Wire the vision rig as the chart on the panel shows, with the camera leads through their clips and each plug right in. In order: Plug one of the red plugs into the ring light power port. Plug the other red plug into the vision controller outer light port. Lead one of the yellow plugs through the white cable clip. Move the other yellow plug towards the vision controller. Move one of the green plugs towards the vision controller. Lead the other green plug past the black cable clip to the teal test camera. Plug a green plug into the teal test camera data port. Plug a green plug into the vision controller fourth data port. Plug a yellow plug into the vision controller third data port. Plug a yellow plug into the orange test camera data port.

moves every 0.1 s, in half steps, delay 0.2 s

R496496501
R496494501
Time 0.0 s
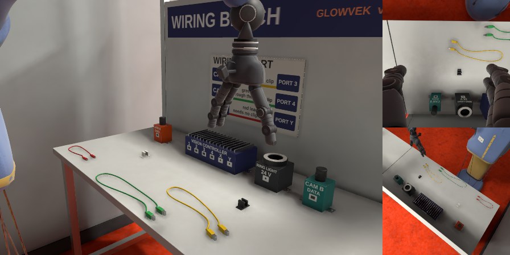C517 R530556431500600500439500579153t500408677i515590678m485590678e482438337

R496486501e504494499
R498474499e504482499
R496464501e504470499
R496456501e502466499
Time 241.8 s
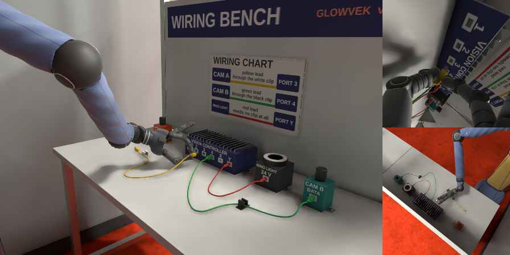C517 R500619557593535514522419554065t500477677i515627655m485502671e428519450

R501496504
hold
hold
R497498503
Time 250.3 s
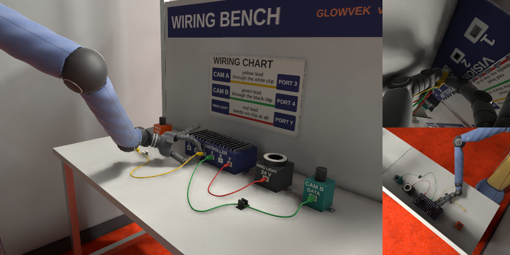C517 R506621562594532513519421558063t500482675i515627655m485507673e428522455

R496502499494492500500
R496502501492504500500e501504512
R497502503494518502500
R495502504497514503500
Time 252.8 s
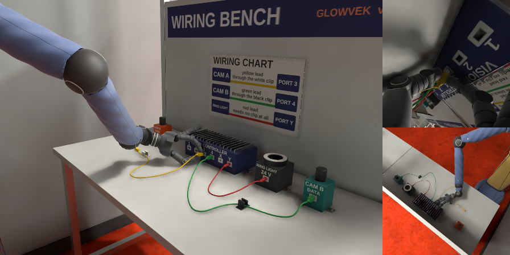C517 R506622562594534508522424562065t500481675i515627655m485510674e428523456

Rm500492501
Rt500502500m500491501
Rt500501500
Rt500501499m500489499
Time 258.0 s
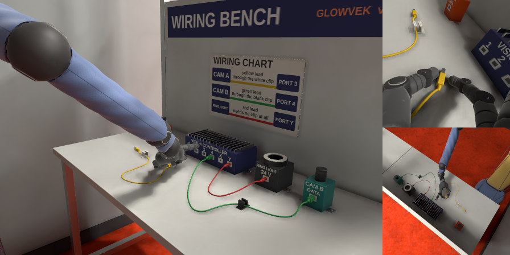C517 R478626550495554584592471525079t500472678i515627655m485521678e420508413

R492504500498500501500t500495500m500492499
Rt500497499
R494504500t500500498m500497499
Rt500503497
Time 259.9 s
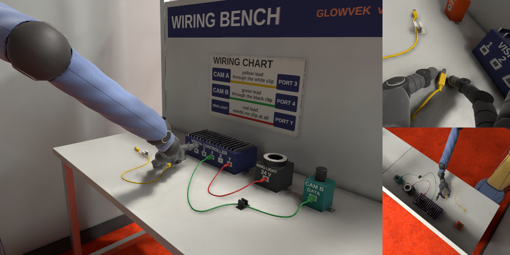C517 R477626550495555583593471525079t500470677i515627655m485516678e420508412

Rt500497500
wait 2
Rt500499500
Rt500501500
Rt500502501
Rt500503501
Rt500503501
R498496501500498500500
R498496501500486500500t500499500
R499496498499470498500t500497499
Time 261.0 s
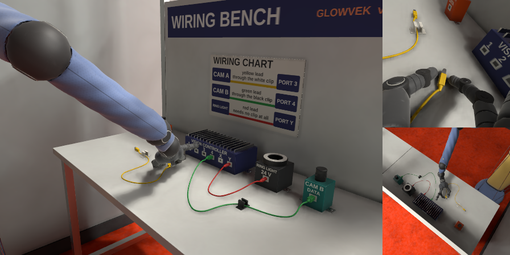C517 R477626550494555583593472525077t500472677i515627655m485516678e420508413

R501496496498462499500
R503494495498460501500t500497500
R499496496500468500500
R499498498500478500500
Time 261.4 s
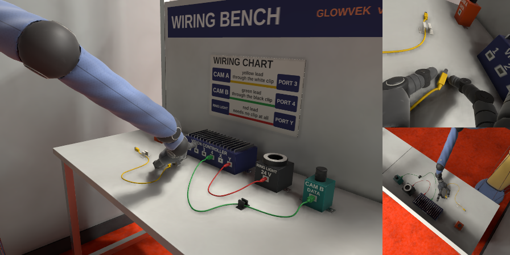C517 R477626549477555580585471544079t500470676i515627655m485516678e425507423

R497500497
R498498499498496501500t500499500
Rt500501500
hold
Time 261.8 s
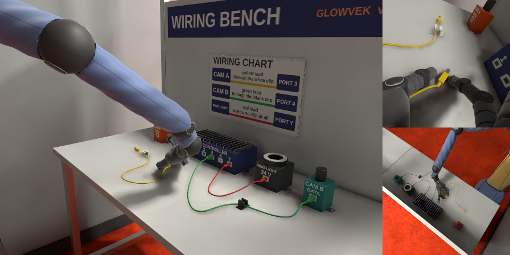C517 R477626548466554577579471555079t500471676i515627655m485516678e428506429

R498498501
R500498500
R502498499
Rt500499500
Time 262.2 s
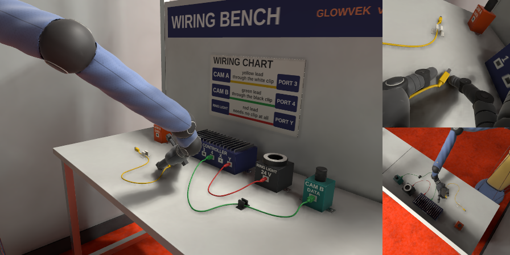C517 R477626548466555576578472555078t500471676i515627655m485516678e428506430

hold
Rt500498500
Rt500497500
Rt500504500
Rt500511500
Rt500511500
hold
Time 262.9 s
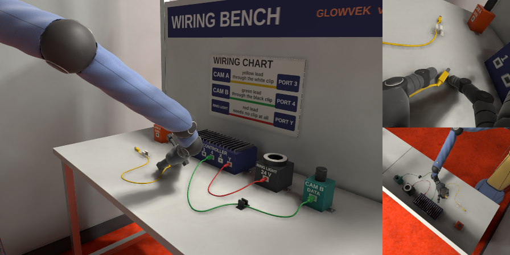C517 R477627548466555576578472555077t500472676i515627655m485516678e428506430

Rt500503500
hold
hold
hold
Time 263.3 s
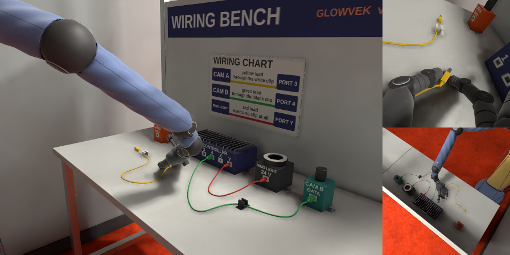C517 R477627548466555576578472555067t500482676i515627655m485516678e428506430

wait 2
Rt500499500m500497500
Rt500497501m500481492
Rt500496501
Rt500496501m500482491
Rt500498499m500482490
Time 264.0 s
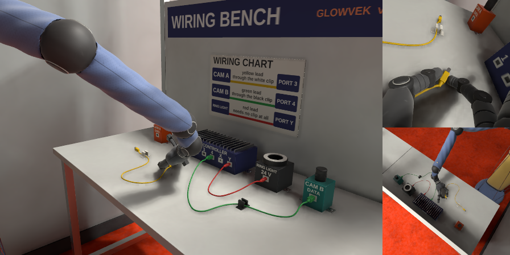C517 R477627548466555576578472555066t500478677i515627655m485506675e428506430

Rt500501498m500483489
Rt500504497m500483489
Rt500510497m500483489
Rt500515496m500483489
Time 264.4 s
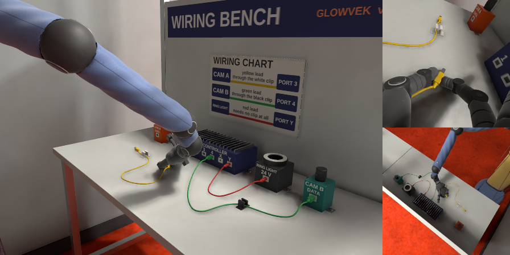C517 R477626548466555576578472555068t500472677i515627655m485499670e428506430

hold
hold
Rt500498499m500517507
Rt500497499m500519508
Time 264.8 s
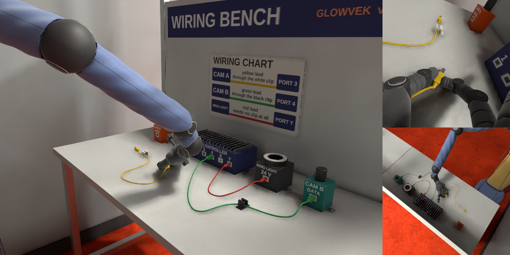C517 R477626548466555576578472555067t500473677i515627655m485499671e428506430

Rt500495499m500519508
Rt500494499m500514505
Rt500495500m500501501
Rt500498501m500496499
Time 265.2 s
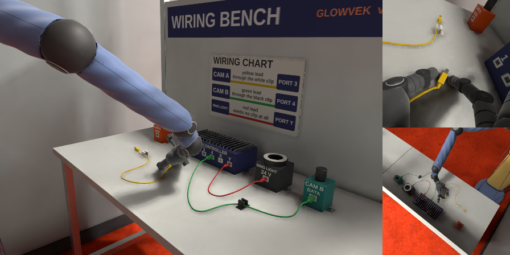C517 R477627548466555576578472555081t500470675i515627655m485520680e428506430

Rt500501502m500494498
Rt500504503m500496499
Rt500507503
Rt500508502
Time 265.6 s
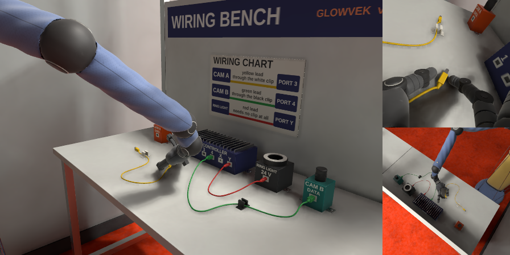C517 R477626548466555576578472555077t500471677i515627655m485515678e428506430

Rt500505500m500499500
Rt500500498
R498496501501498498500t500493496
R495494497500492500500t500493498
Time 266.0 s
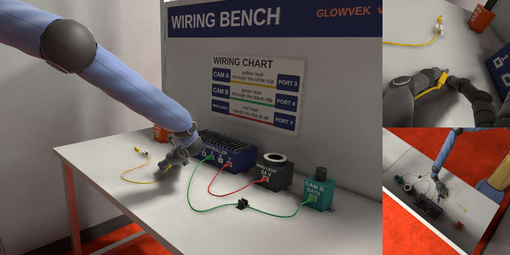C517 R477627548466555576578472555070t500478678i515627655m485514678e428506430

R496492495500486500500t500495500m500499500
R499496496500482500500
R501498498500484500500t500500501m500501500
R500498500500490500500m500501500
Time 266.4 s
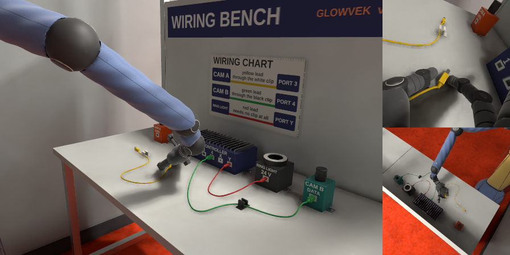C517 R477626547459555573573471562076t500471676i515627655m485513678e430505435

Rt500501501
hold
hold
Rt500500499
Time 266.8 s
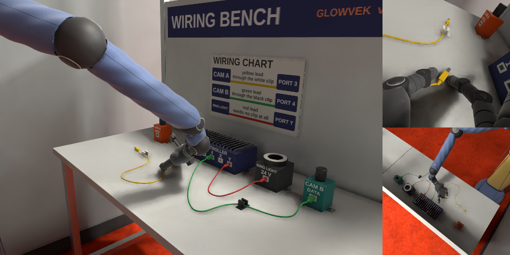C517 R478626547456554572570471565075t500473677i515627655m485514678e432504439

Rt500499499
Rt500498499
R494498502
Rt500498500
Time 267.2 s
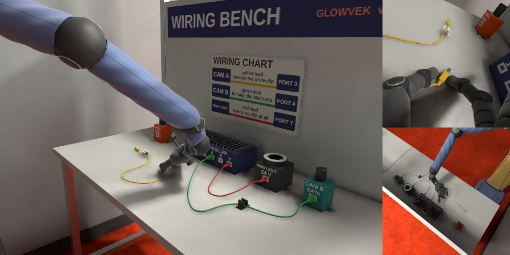C517 R478627547456555571570471565076t500473676i515627655m485514678e432504439

hold
Rt500498502
Rt500499502
Rm500484492
Rt500509500
Rt500514499m500486492
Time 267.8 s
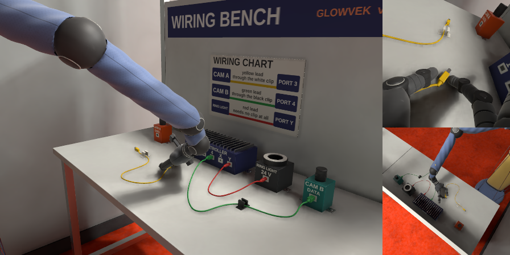C517 R478627547456555571570471565075t500473677i515627655m485514678e432504439

Rt500516498m500489492
Rt500518497m500485491
Rt500515495m500483490
R498496501t500512494
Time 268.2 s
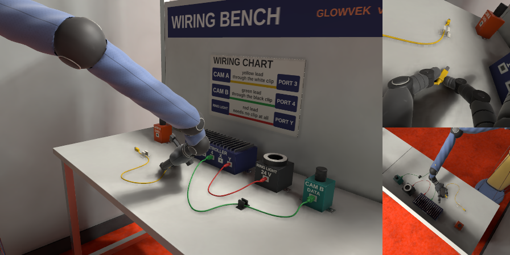C517 R477627547456555571570471565064t500480678i515627655m485506673e432504439

Rt500508494
Rt500503495
Rt500501494
hold
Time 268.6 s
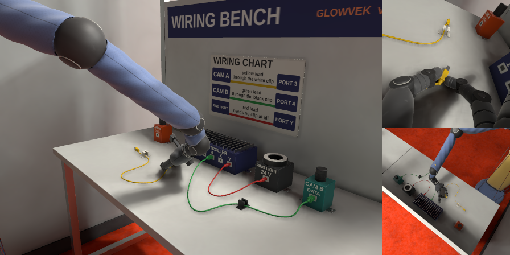C517 R478627547456555571570471565064t500480677i515627655m485506673e432504439

hold
hold
hold
hold
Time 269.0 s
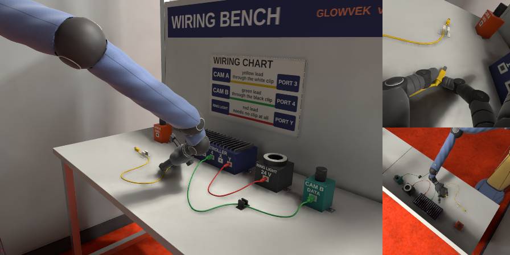C517 R478627547456555571570471565067t500474674i515627655m485501671e432504439

R498496499
hold
hold
hold
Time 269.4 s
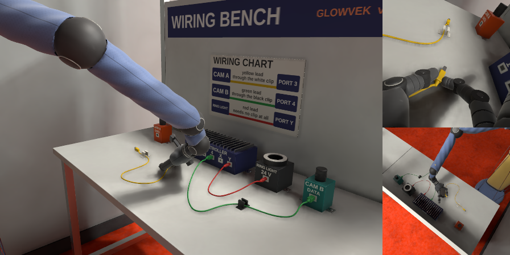C517 R478627547456555571570471565067t500474673i515627655m485500670e432504439

R496492501
R496486501
R496476499
R496470499e506484498
R498478501
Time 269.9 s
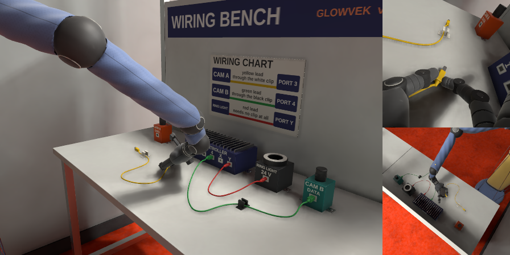C517 R477625547456555571570471565067t500474673i515627655m485500670e432503438

hold
R498496501
hold
hold
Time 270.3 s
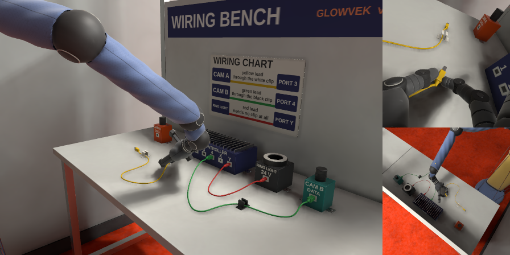C517 R478622547456555571570471565067t500474673i515627655m485500670e432500437

hold
Rt500507504m500490492
hold
Rt500508503
Rm500491494
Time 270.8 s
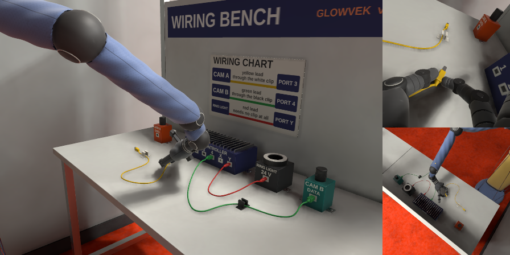C517 R478622547456555571570471565068t500473677i515627655m485500670e432500437

Rt500509500m500492495
hold
hold
hold
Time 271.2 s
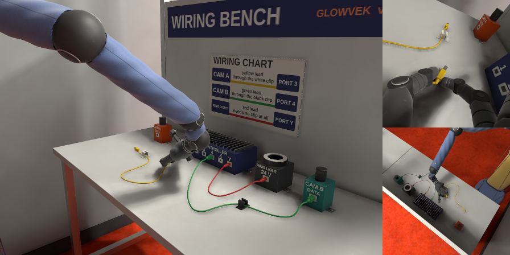C517 R478622547456555571570471565068t500474680i515627655m485501669e432500437

hold
R499496498499508490500
R502492499498516480500
R503488497495526468500e476482417
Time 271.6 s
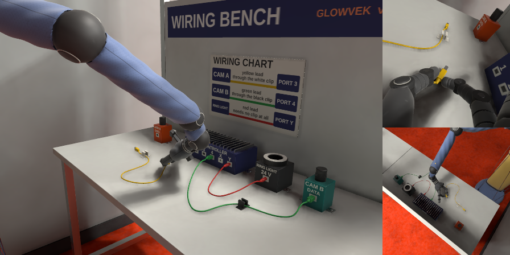C517 R478622547459556572571470564067t500475681i515627655m485501669e431500434

R508484500493536456500e470476405
R511482501494540452500e465482410
R509482502494540450500e469488428
R512482505494542450500e478494452
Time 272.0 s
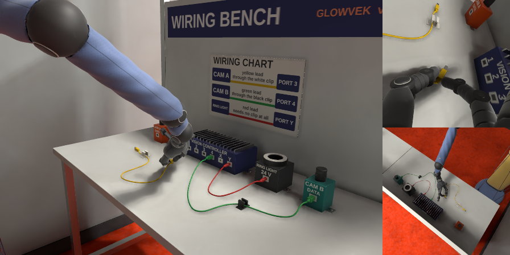C517 R481621547493566575572452549067t500475681i515627655m485501669e426495415

R512486505492542450500e483508472
R510488505490540451500e489520491
R512490507487538448500
R518492513482538445500
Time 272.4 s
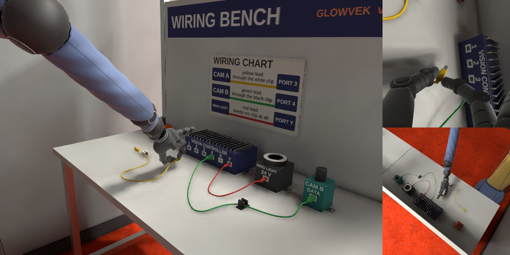C517 R486618548538565566563430533067t500475681i515627655m485501669e422495408

R523498520477536442500
R529504527471530442500e517576595
R534508532467528445500e521578621
R535508534467526451500e520574634
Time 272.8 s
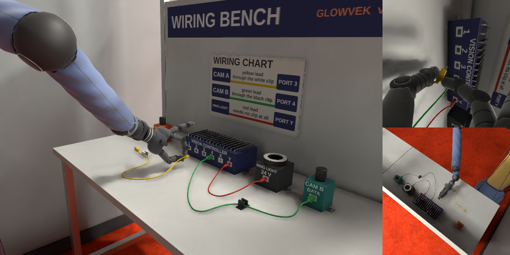C517 R492617551575551543539414534067t500475681i515627655m485501669e424507420

R532510532471522458500e514566633
R527506530479514471500e510542605
R519502524489510482500
R513500515
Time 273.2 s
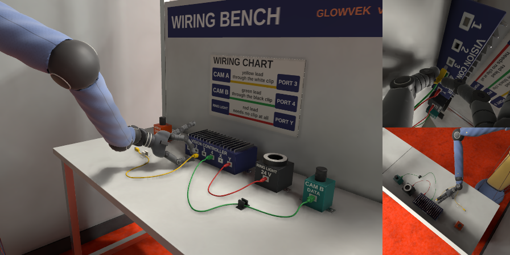C517 R501620557591534523520414547067t500475681i515627655m485501669e427518444

R505498511
R501498504
hold
R498496501
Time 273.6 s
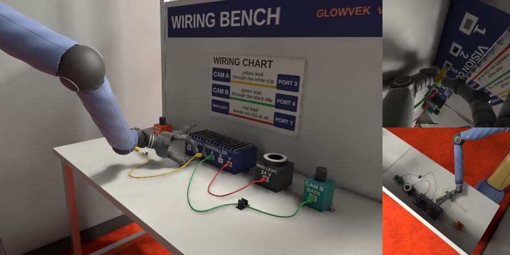C517 R503620559593531520519414548067t500475681i515627655m485501669e427521449

hold
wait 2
R499496502499500498500
R501496502501500496500
R503498503503500495500
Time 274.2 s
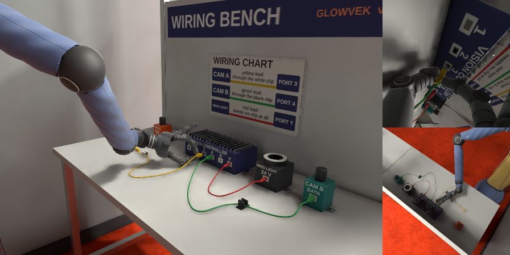C517 R504620559593531520518414548067t500475681i515627655m485501669e427521450

R503498503503498497500
R504498505503498497500
R503496503501500498500
R504496505
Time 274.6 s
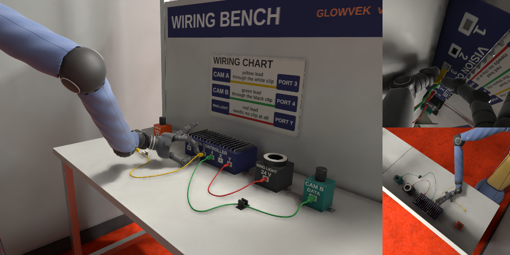C517 R505620560594528521516413547067t500475681i515627655m485501669e427522451

R505496503
R505496503
hold
R503496503
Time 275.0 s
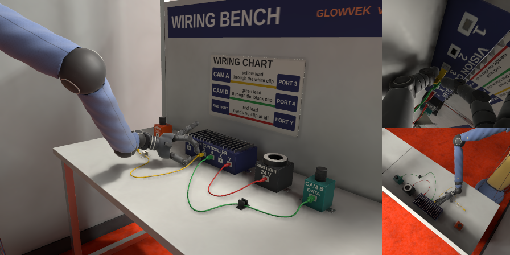C517 R505620560594528521516413547067t500474681i515627655m485500668e427522452

hold
hold
hold
hold
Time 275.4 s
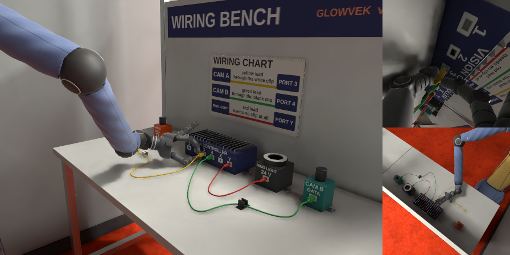C517 R506620561594528521516413547067t500474681i515627655m485500668e427522452

hold
hold
hold
R501496502
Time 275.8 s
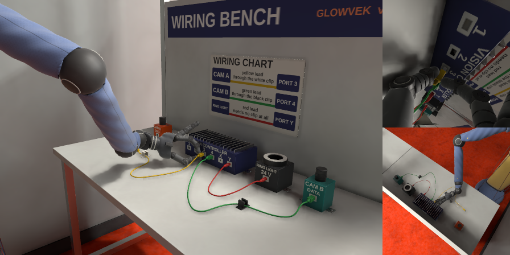C517 R506620561594528521516413547067t500474681i515627655m485500668e427522452

R502496506
hold
R501496504
hold
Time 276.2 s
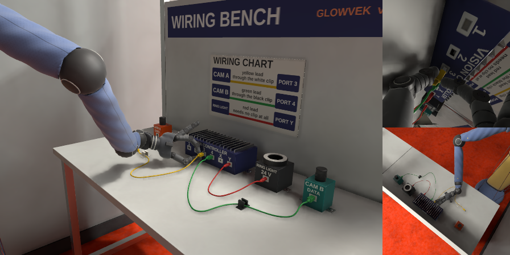C517 R506620561594528521516413547067t500474681i515627655m485500668e427523452

hold
R499498504493500496500
R498498507488500495500
R498496507501504504500
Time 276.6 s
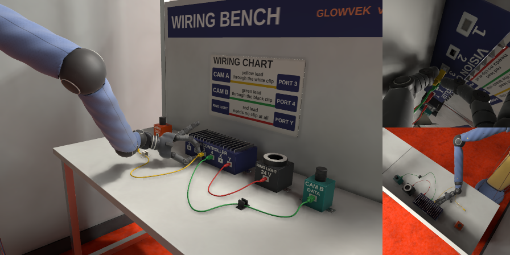C517 R506620561594528520515414549067t500474681i515627655m485500668e427523453

R499496504514506511500
R501496498505496503500e500496485
R501498496490488493500
R502498499494494495500
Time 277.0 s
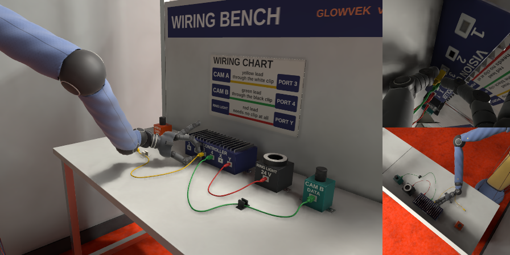C517 R507620561593529521516414548067t500474681i515627655m485500668e427523452

R501496502505502503500
hold
R499496502
hold
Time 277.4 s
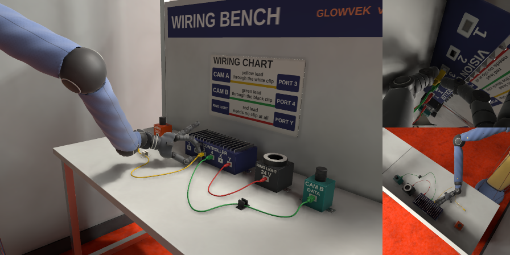C517 R507621561593529521516414548067t500474681i515627655m485500668e427522452

hold
R501496504
R504496505
R504496505
R504496505
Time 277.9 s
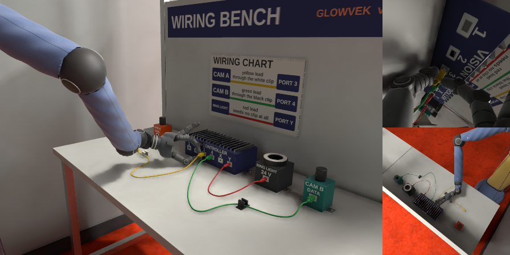C517 R507621562593529521516414548068t500474681i515627655m485500668e427522452

R504496505
R504496505
hold
hold
